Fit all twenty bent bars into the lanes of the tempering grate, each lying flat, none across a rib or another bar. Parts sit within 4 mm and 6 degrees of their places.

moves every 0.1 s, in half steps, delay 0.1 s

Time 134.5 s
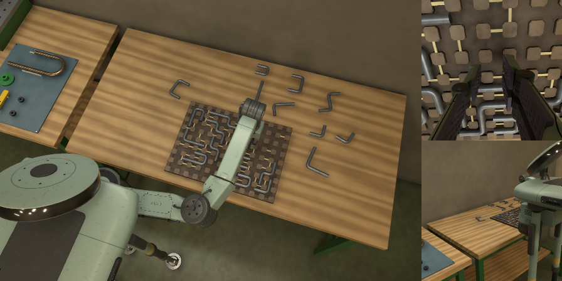C567 R527813387500600500593500464026e485771308

R422500570500504500505
R424500568500506500500
R426500567501506502500
R426500569501504502497
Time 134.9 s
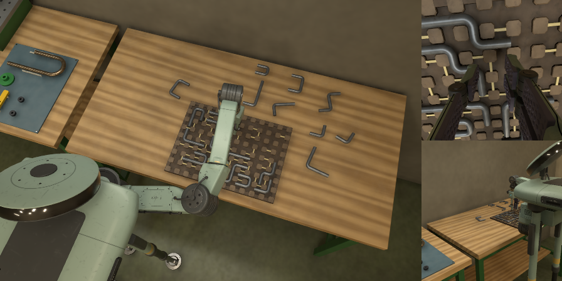C567 R510813402501600500592499460031e486768315

R427502571501504502500
R427502571500506500500
R423500572500506500500
R423500572
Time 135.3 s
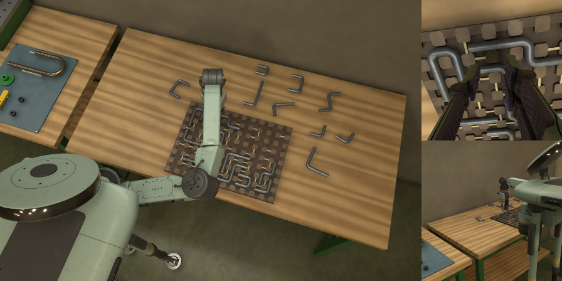C567 R494814418500600499590499457029e486766327

R423500572503504501500
R427500571503506501500e493502568
R426500569500506500504e498522577
R424500570500506500500
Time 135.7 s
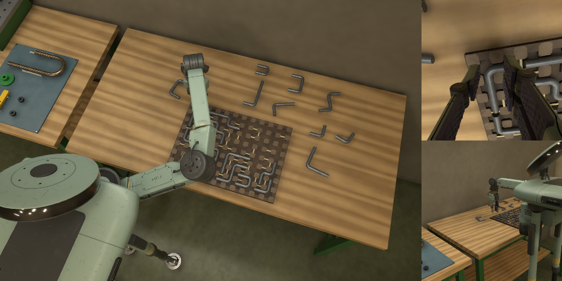C567 R477814433500600500588500453029e485764342

R424500568
R427502565502504499496
R434504560502506499500
R446510552
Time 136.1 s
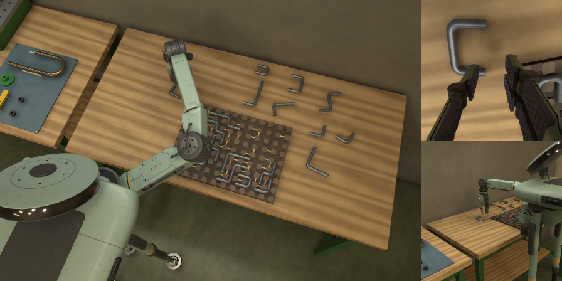C567 R460814449500600500586500449029e479766362

R453514543501502502500
R468520530
R481522519502502499500
R492514509
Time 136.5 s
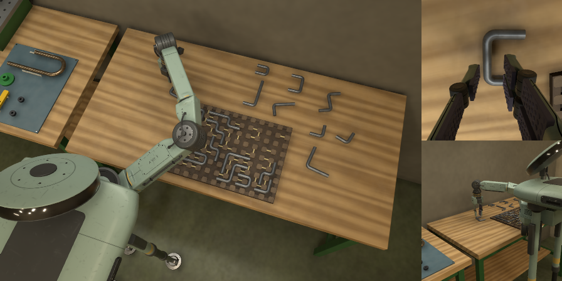C567 R452817456500600500586500449029e477767369

hold
hold
R498506501
R496516501
R498522501
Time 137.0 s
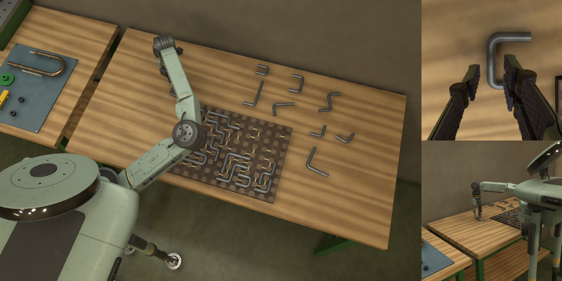C567 R452819457500600500585500448029e476767370

R500524500
R500522500
R499520503
R500514500
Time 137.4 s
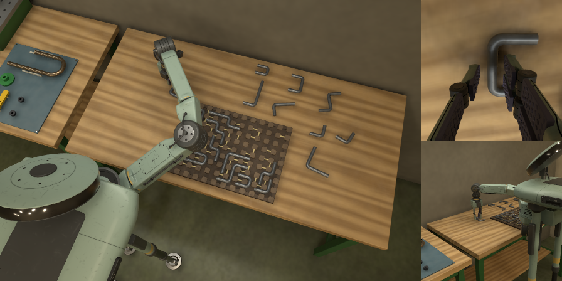C567 R451824457500600500585500448029e477770370

R500508500
hold
hold
R499500498500500500470
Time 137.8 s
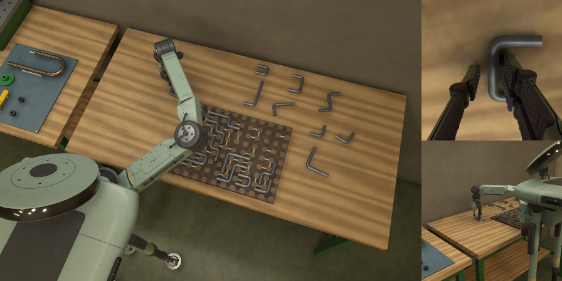C567 R451826457500600500585500448029e478770370

hold
hold
hold
hold
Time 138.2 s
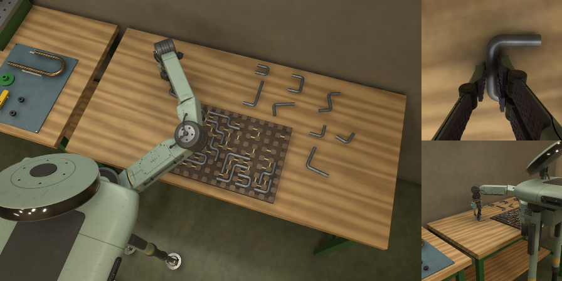C567 R451826457500600500585500448014e478770370

hold
hold
hold
hold
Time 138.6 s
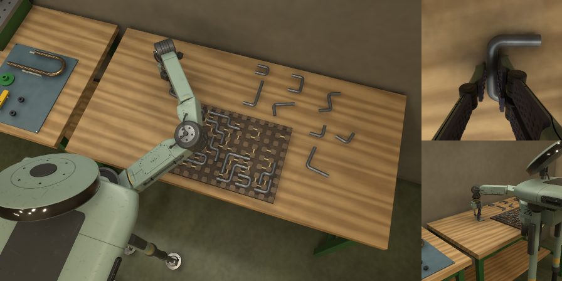C567 R451826457500600500585500448013e478770370

hold
R500494500
R500488500
R500476500
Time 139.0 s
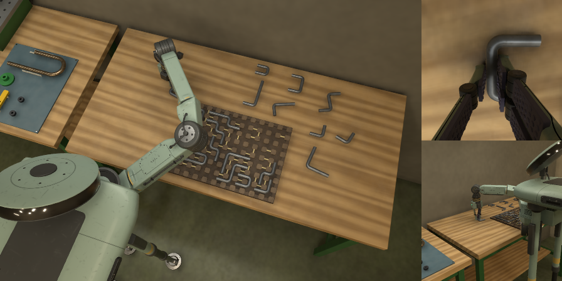C567 R451825457500600500585500448013e478770370

R502466499
R505460496500496500500e497492499
R511462490500490500500
R521470480500486500500
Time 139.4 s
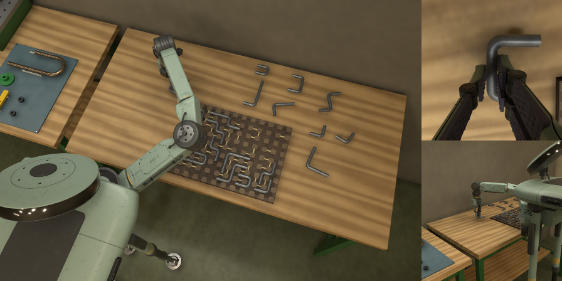C567 R452818456500600501587500450013e477768370

R528474471498480501500
R534484463498474501500
R542492456500468500500
R549496452500464500500
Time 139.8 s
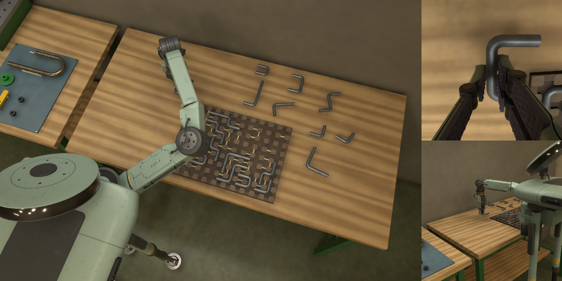C567 R459814449500600500594500465013e480767364

R550496449500462500500
R549498445499462498500
R549500444499462498500
R550502443498462501500
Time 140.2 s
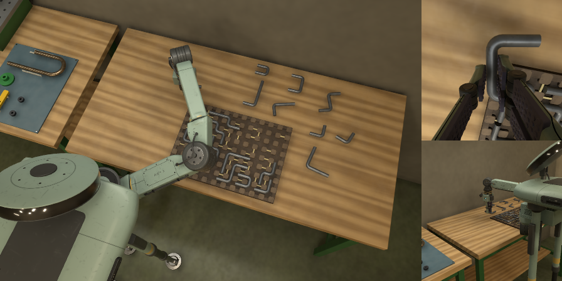C567 R470814438500600501600500493013e485770352

R550500447498462501500
R550498447498462501500
R551498445500462500500
R553498444500462500500
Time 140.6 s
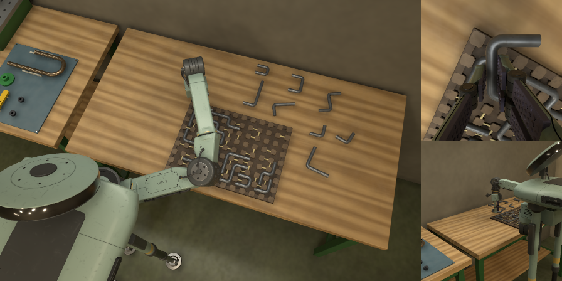C567 R481814426499600500598501522013e489773340

R553498444499462498500e502502444
R552498447499462498500e497486446
R550498449498462501500
R550498449498462501500
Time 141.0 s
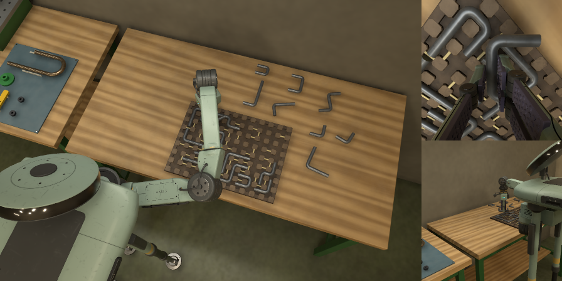C567 R493813413500600500585500552013e489774325

R554498446500462500500e494498451
R552496447500462500500e487484449
R552498447499462498500
R554500446499462498500
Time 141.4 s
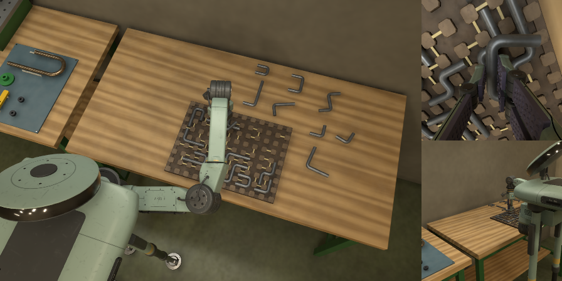C567 R505813401500600500567500574013e488774315

R552500447500462500500
R547500451500464500500e490490463
R545502451499466498500e486482465
R540506457499470498500
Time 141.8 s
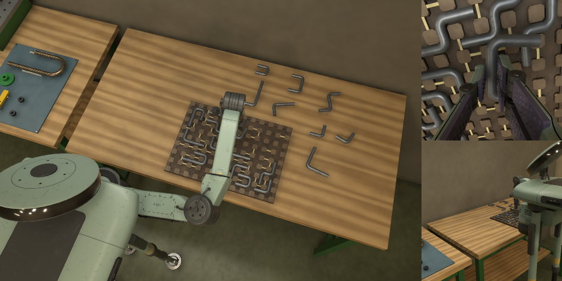C567 R514814391500600500547500588013e487775309

R532512468500476500500
R524518477500484500500
R516518484500490500500
R508512493
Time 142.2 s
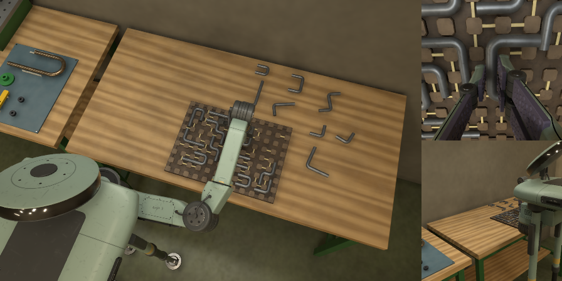C567 R521817385500600500532500595013e486777304

hold
hold
hold
R500498500500498500500
R499502498
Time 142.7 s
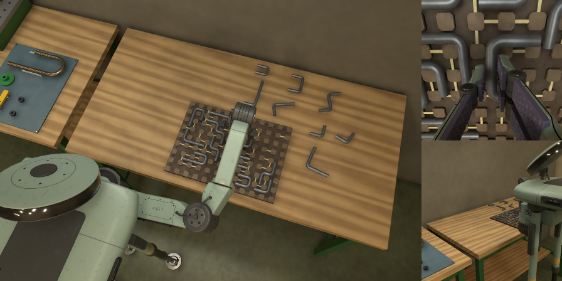C567 R521818384500600500531500595013e486778303

R499506498
R500508500
R500508500
R498508501
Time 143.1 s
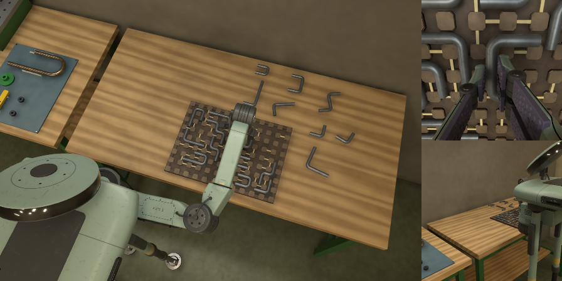C567 R521820384500600500530500595013e487778303

R498508501
R500508500
R501508497
R501508497
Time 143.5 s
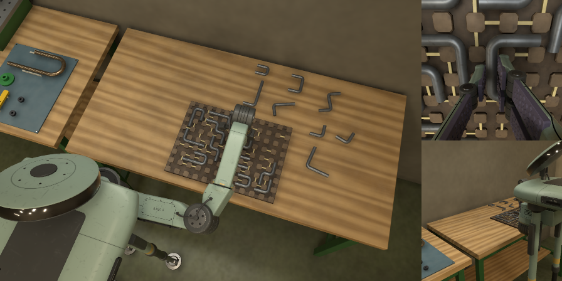C567 R521821384500600500530500595013e487779303

R499506498
R499504498
R501504497
hold
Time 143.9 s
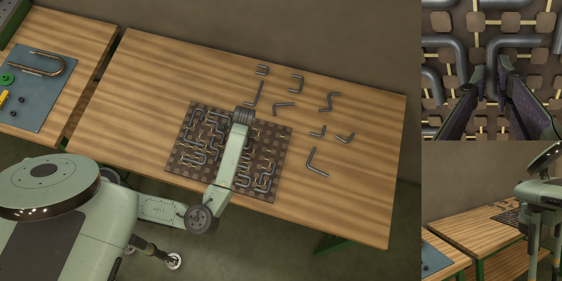C567 R521823384500600500530500595013e487780302

R500500500
hold
hold
R499498503
R499498504
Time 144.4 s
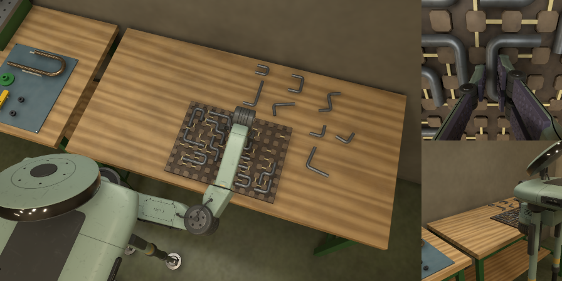C567 R521824384500600500530500595013e487780302

hold
hold
hold
R500500500500498500514
R501500502500498500508
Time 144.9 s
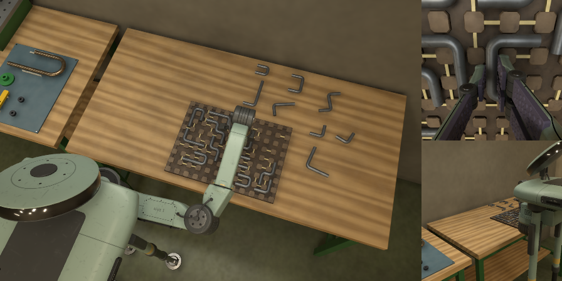C567 R521824384500600500530500596015e487780303

hold
R500500500
hold
hold
hold
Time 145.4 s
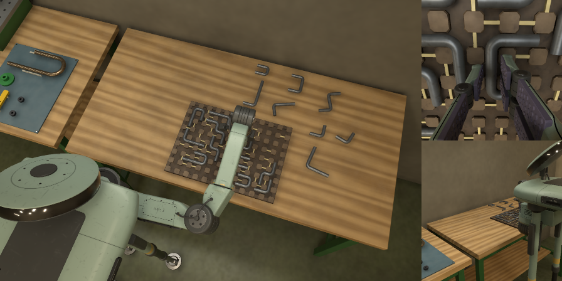C567 R521823384500600500529500596021e487780303

hold
R500494500
R499486498
R500476500
R501468502
R501462502
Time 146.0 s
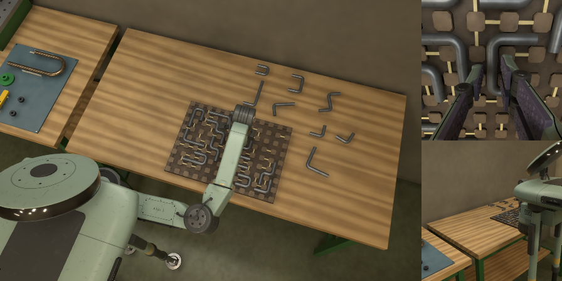C567 R521821384500600500529500596021e487779303

R500460500
R502468499
R500478500
R500488500
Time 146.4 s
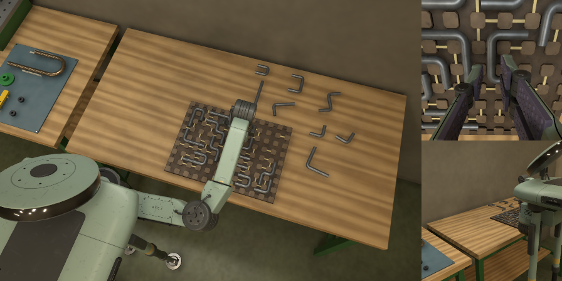C567 R522812384500600500529500596021e486775305

hold
hold
hold
B500499500
B500497500
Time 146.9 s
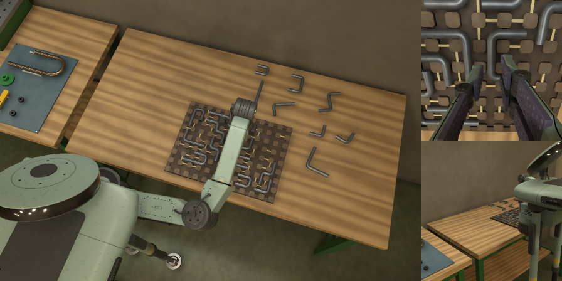C567 R522811384500600500529500596021e486774305

B500493500
B501489500
B501486500
B501483500
